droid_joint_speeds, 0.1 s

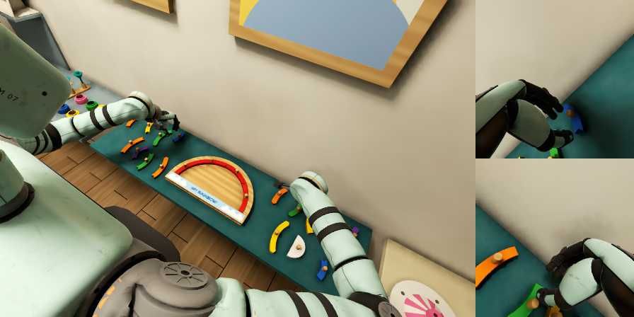R joints 46 68 -51 103 60 -68 78, 545 -314 63, 0 0 -100, 100 -9 0, 26, tips 13 20 104, 20 59 106, 5 59 105. L joints 31 45 -25 110 55 -92 70, 525 241 70, 2 -3 -100, -100 -2 -2, 26, tips 12 -20 104, 20 -59 105, 5 -59 105. Torso joints 236. Base. Camera 70 -300 707, 58 29 -76, 53 -85 8

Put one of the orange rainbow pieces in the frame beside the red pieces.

[0.00, 0.00, 0.00, -0.01, 0.00, 0.00, 0.00, 0.67, 0.000, 0.000, 0.000, 0.000, 0.000, 0.000, 0.000, 0.000, 0.000, -0.33, 0.59, 0.39, -0.28, 0.46, 0.71, -0.91, 0.67, 0.000, 0.000, 0.000, 0.000, 0.000, 0.000, 0.000, 0.000, 0.000, 0.000, 0.000, 0.000, 0.00]
